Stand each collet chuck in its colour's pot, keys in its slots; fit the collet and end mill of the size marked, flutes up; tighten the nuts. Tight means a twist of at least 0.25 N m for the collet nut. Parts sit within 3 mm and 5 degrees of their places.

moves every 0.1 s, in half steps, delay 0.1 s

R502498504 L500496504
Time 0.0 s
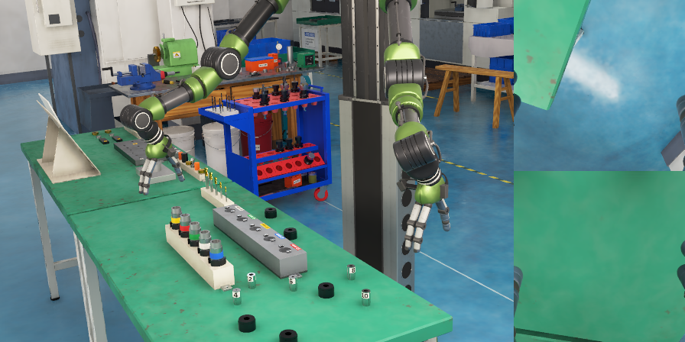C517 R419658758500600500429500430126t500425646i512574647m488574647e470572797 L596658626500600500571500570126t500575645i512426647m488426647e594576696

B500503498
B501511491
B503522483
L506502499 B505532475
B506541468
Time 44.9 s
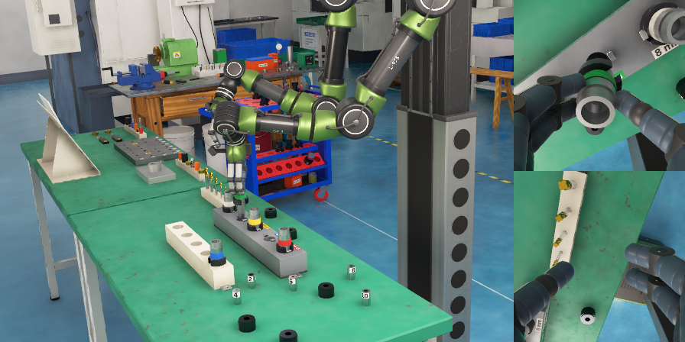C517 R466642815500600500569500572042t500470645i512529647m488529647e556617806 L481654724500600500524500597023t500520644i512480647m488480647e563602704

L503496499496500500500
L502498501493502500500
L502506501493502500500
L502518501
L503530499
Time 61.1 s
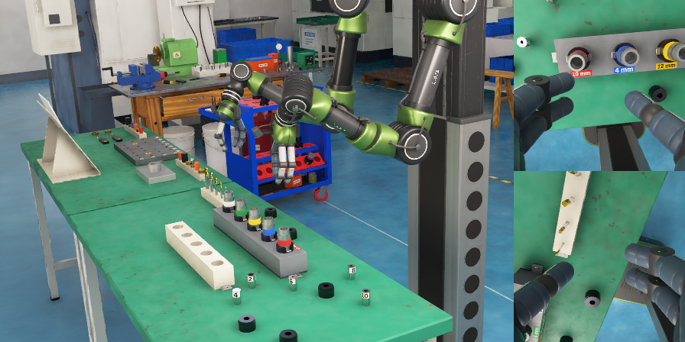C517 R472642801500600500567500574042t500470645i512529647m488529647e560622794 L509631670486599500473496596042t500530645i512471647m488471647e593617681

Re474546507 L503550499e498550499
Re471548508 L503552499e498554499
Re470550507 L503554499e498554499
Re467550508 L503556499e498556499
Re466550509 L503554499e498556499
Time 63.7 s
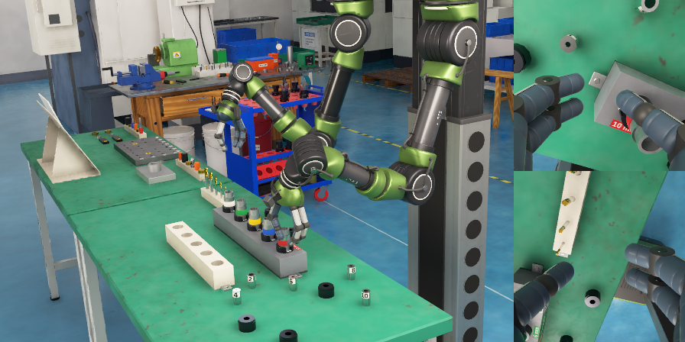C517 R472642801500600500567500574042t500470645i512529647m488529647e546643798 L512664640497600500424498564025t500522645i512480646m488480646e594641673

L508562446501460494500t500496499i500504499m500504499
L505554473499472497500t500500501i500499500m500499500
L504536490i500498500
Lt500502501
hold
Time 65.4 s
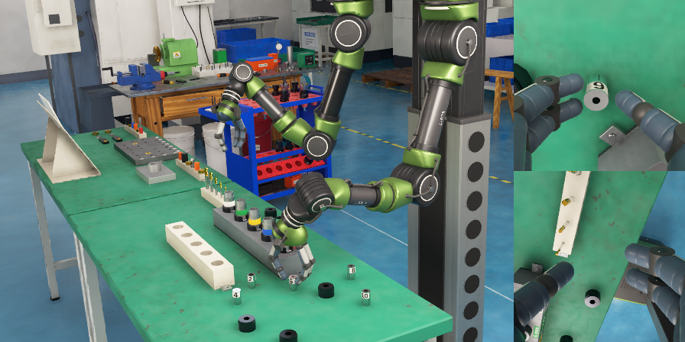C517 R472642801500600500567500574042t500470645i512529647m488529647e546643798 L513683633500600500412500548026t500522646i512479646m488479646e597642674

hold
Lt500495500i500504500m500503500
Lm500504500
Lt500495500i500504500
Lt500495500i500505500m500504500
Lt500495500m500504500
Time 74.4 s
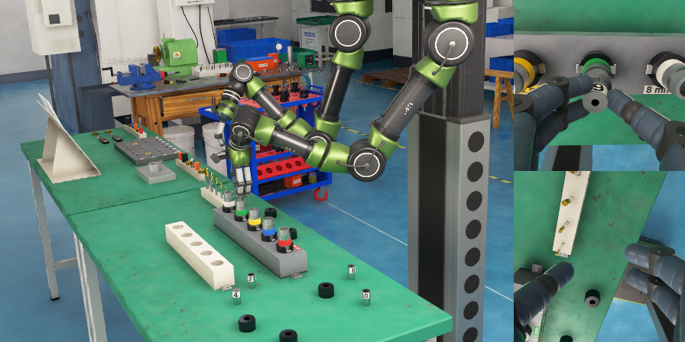C517 R472642801500600500567500574042t500470645i512529647m488529647e547643798 L480657724499600500463499593010t500513645i512487646m488486646e568630698

L502508501
L503508499
L503506499
L503504499i500504499
hold
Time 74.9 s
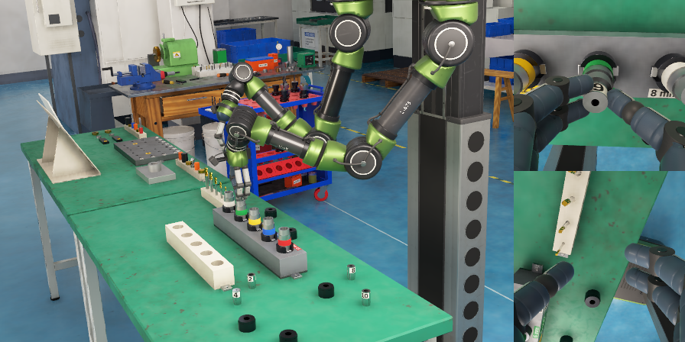C517 R472642801500600500567500574042t500470645i512529647m488529647e547643798 L480659724501600498463503593010t500513645i512487646m488486646e568629699

hold
hold
Lt500495498i500503499m500506498
Lt500498500i500501500m500502500
Lt500501500i500499500m500499500
L504496498t500502500i500498500m500498500
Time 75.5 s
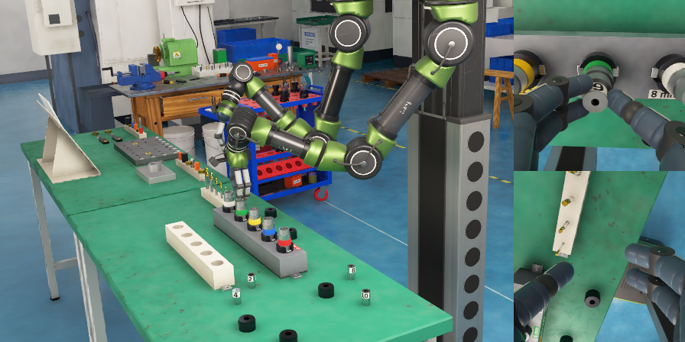C517 R472642801500600500567500574042t500470645i512529647m488529647e547643798 L480659724501600498463503593012t500514646i512486646m488485646e568629699

L505476496500498500500t500503500i500496500m500497500
L512458489500494500500t500504500i500495500m500496500
L534462460500484500500t500507500i500495500m500494500
L563480429500474500500i500496500m500496500
L590504398502466501500i500497500
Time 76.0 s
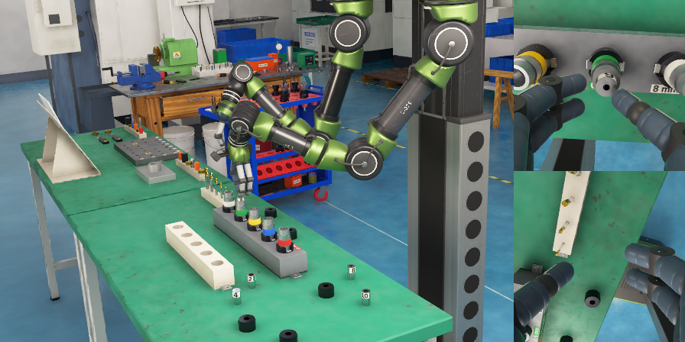C517 R472642801500600500567500574042t500470645i512529647m488529647e547643798 L484654719501600498457503590025t500521646i512480646m488479646e571632697

L606516380502460501500
L613524372500458500500
L615526369500458500500
L617526370500458500500
L617526370500458500500
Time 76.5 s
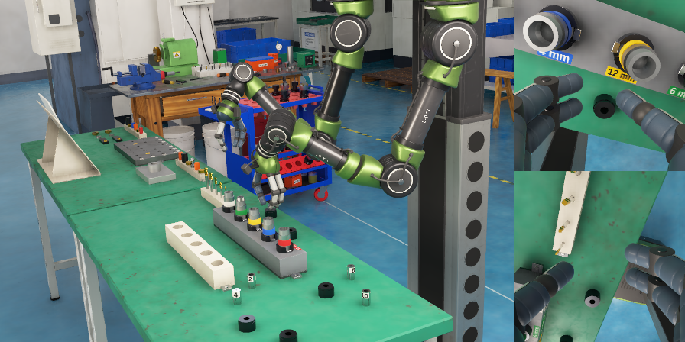C517 R472642801500600500567500574042t500470645i512529647m488529647e546643798 L505659694500600499434501575027t500523646i512478646m488479646e593642689

L617528370500456500500
L615528369500456500500
L615528369500456500500
L615528369498458499500
L615528369498458499500
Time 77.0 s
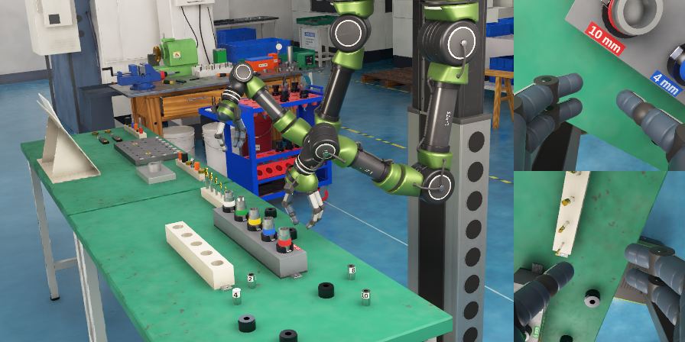C517 R472642801500600500567500574042t500470645i512529647m488529647e546643798 L528664668500600500414500552027t500523646i512478646m488479646e614647689

L614528371498458499500
L606528380500460500500
L594530396500466500500
L568536425498474499500
L543540454498482499500
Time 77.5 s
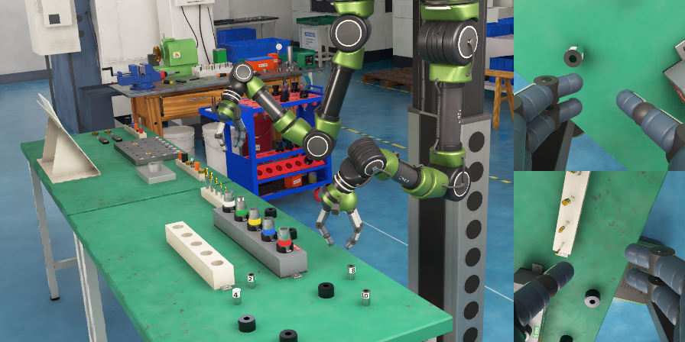C517 R472642801500600500567500574042t500470645i512529647m488529647e546643798 L547670646499600501404499528027t500523646i512478646m488479646e624647693

L522532476
L509520489498494499500
hold
hold
hold
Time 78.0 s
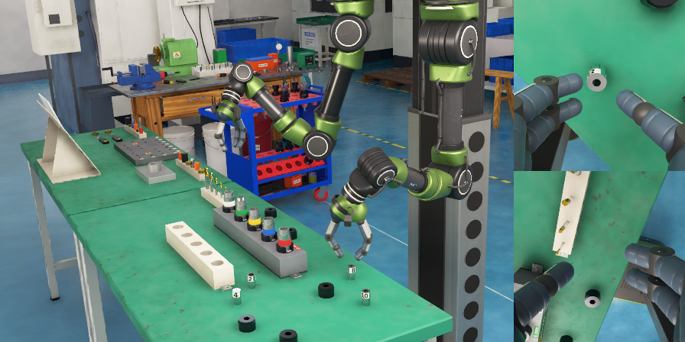C517 R472642801500600500567500574042t500470645i512529647m488529647e546643798 L550674643500600500403500524027t500523646i512478646m488479646e626647695

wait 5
L502520501t500499500i500501500
L501538503
L501550503
L502548501
L502534501
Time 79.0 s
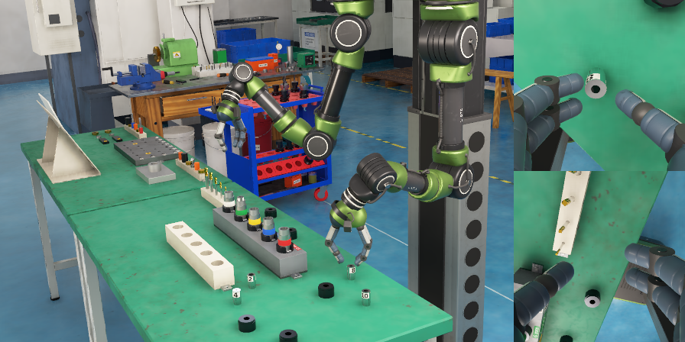C517 R472642801500600500567500574042t500470645i512529647m488529647e546643798 L549680643500600500403500524026t500522645i512479646m488479646e627647696

hold
hold
hold
L503500499
hold
Lt500496500i500504500m500504500
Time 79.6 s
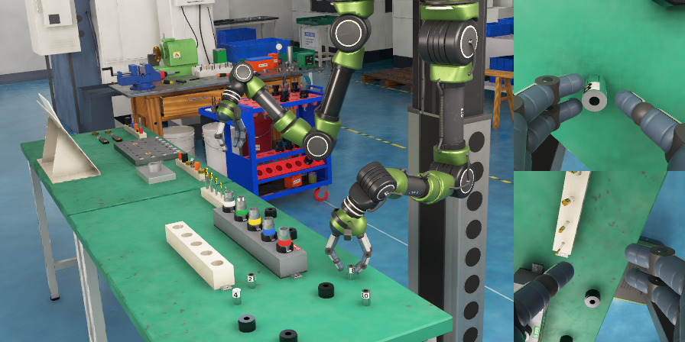C517 R472642801500600500567500574042t500470645i512529647m488529647e546643798 L549683643500600500403500524026t500522645i512479646m488479646e628647697

Lt500495500
Lt500495500i500504500m500504500
Lt500495500i500504500m500504500
Lt500495500i500504500m500504500
Lt500495500i500504500m500504500
Lt500499500i500505500m500499500
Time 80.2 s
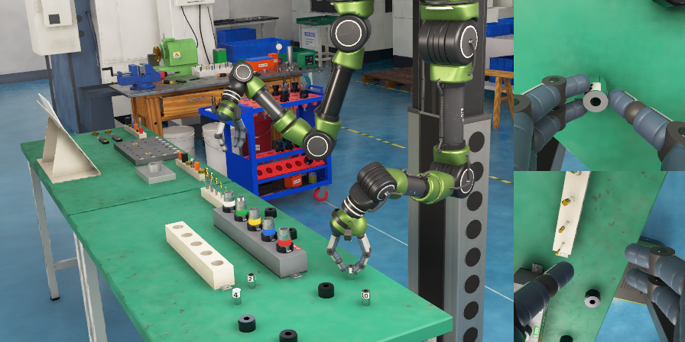C517 R472642801500600500567500574042t500470645i512529647m488529647e546643798 L549683643500600500403500524013t500515646i512485647m488484647e628647697

Lt500497498i500502499m500502499
Lt500494497i500504498m500505498
Li500503498
L502496501
L500476504500504500500i500503499
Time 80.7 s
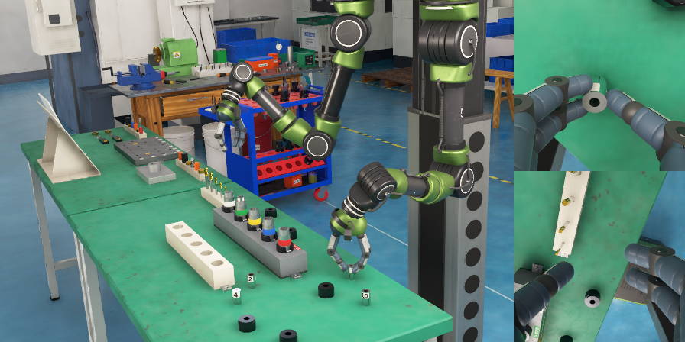C517 R472642801500600500567500574042t500470645i512529647m488529647e546643798 L549683643500600500403500524011t500513645i512486646m488484646e628647697

L493454512500508500500
L471442539500514500500
L446440570500522500500
L425446601500528500500t500494498i500504498m500506498
L408450620502532501500t500493498i500505498m500507498
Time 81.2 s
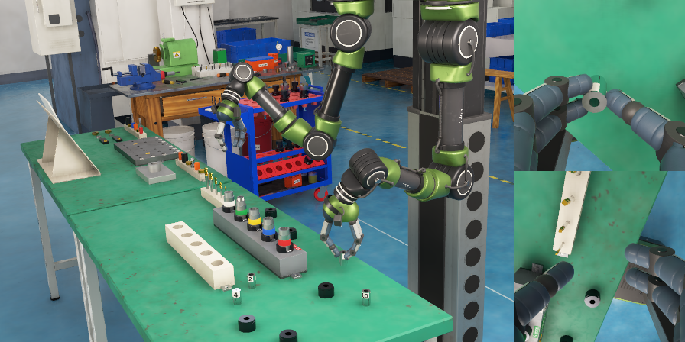C517 R472642801500600500567500574042t500470645i512529647m488529647e546643798 L542674652500600499406500534011t500513645i512486646m488484646e625647694

L402452630502534501500
L399454635502534501500
L398454637502534501500t500493497
L398454637502534501500
L398454637502534501500
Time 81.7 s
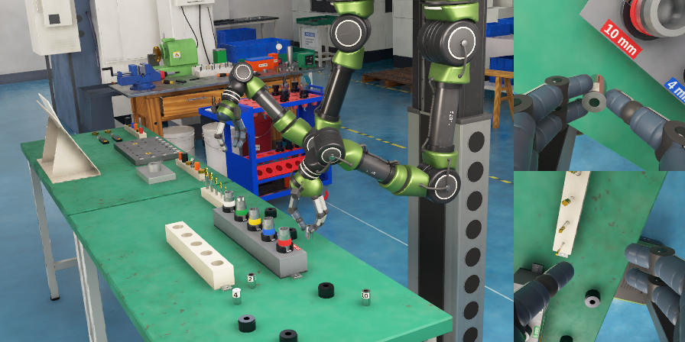C517 R472642801500600500567500574042t500470645i512529647m488529647e546643798 L522665678500600499416501555010t500512645i512486646m488485646e611647689

L398454637502534501500
L396454636502534501500
L396454636502536501500
L396452636502536501500
L398452637502536501500
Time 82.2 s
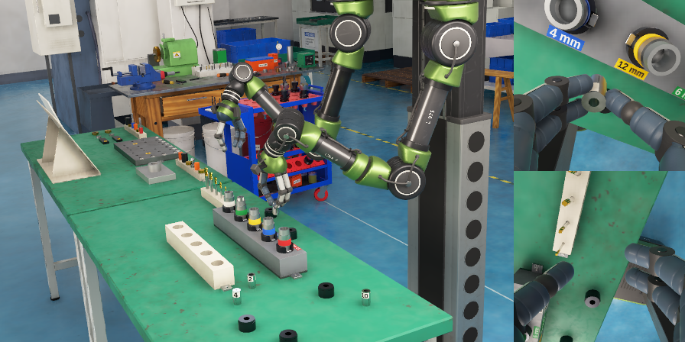C517 R472642801500600500567500574042t500470645i512529647m488529647e546643798 L501656705501600499432501573010t500512645i512486646m488485646e589641692

L398452637502534501500
L398454637502534501500
L397456634502534501500
L399462630502534501500
L412480615502532501500
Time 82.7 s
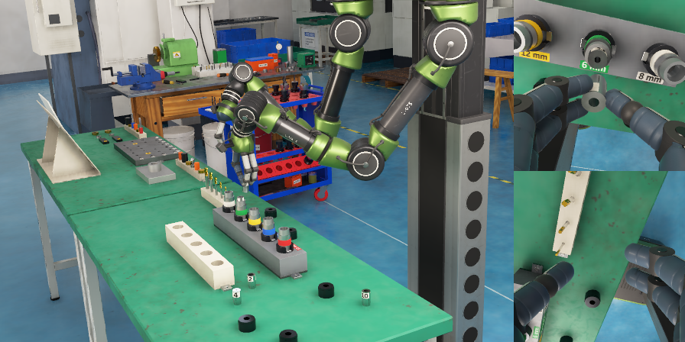C517 R472642801500600500567500574042t500470645i512529647m488529647e547643798 L480648732501600499451501587010t500512645i512486646m488485646e566627703

L430502593502528504500
L457524558502520504500
L479534529t500494498m500508497
L493530507502506501500
hold
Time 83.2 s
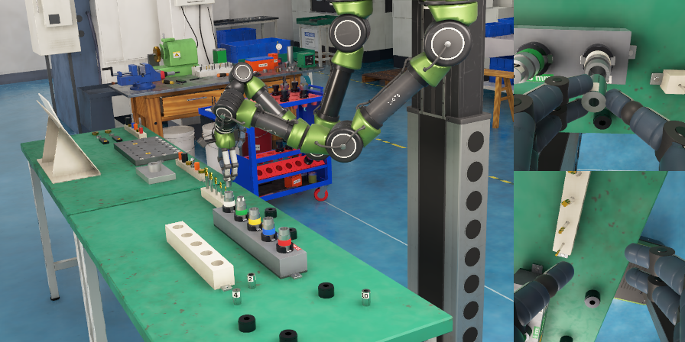C517 R472642801500600500567500574042t500470645i512529647m488529647e547643798 L470651745500600500463500593010t500513645i512486646m488485646e558619708

hold
hold
hold
L503498499
hold
hold
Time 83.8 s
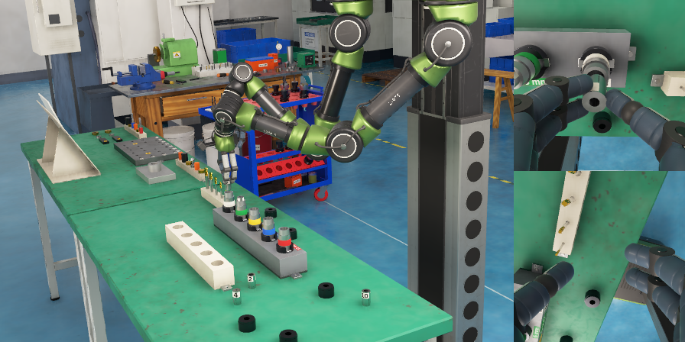C517 R472642801500600500567500574042t500470645i512529647m488529647e547643798 L470652745500600500464500593010t500513645i512486646m488485646e558619708

hold
L506496499
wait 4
L504504498501500503500
L505512496503500507500
L505514496505500508500
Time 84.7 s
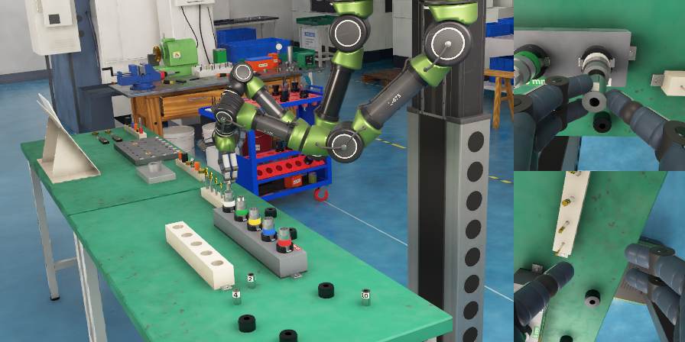C517 R472642801500600500567500574042t500470645i512529647m488529647e547643798 L471653744499600500464499593010t500513645i512486646m488485646e559621708

L505514496505500508500
L504510498
L503508499
hold
L503502499
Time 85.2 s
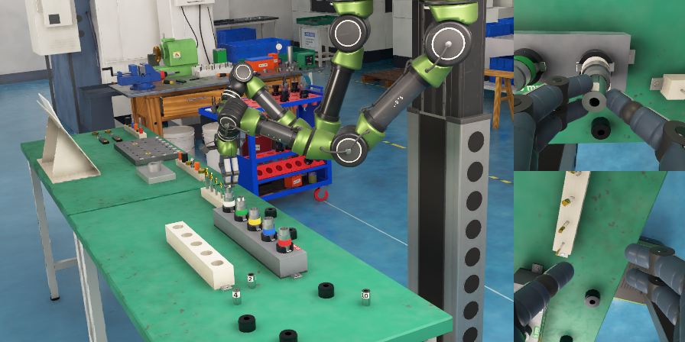C517 R472642801500600500567500574042t500470645i512529647m488529647e547643798 L471655744496600502464496593010t500513645i512486646m488485646e561623707

hold
L506500499
L507500497
hold
L504500498
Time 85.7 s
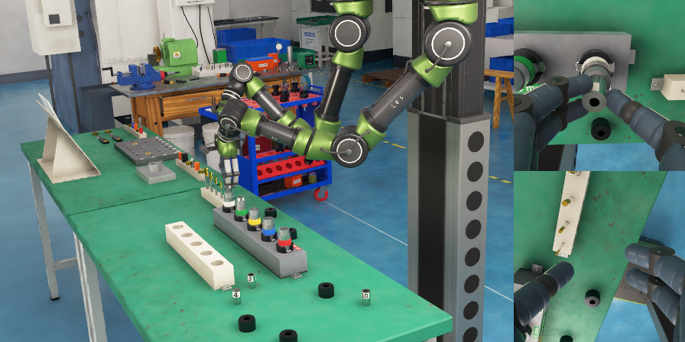C517 R472642801500600500567500574042t500470645i512529647m488529647e547643798 L471656744496600502464496593010t500513645i512486646m488485646e561623707

L503502499
hold
hold
hold
L500500500496500495500
L497502501492500490500
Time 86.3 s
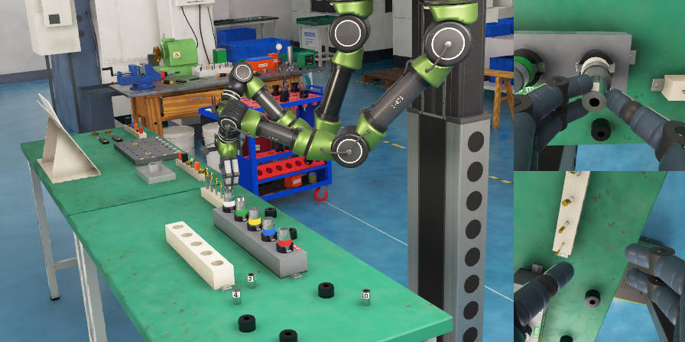C517 R472642801500600500567500574042t500470645i512529647m488529647e547643798 L471656744496600502464496593010t500513645i512486646m488485646e561623707

L496504502490500489500
L497506501490500489500
L500510500
L502510501
L503510499
